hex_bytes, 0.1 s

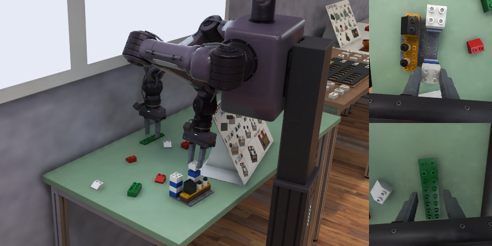R -103 887 1918, 0 100 0, -79 0 61, 45. L 68 822 1544, -12 98 -14, -76 0 65, 31. Base. Camera 917, 1 40 92, 100 -4 0

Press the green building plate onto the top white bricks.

80280483F7EA809801F5480180080C800800800FF4800800800
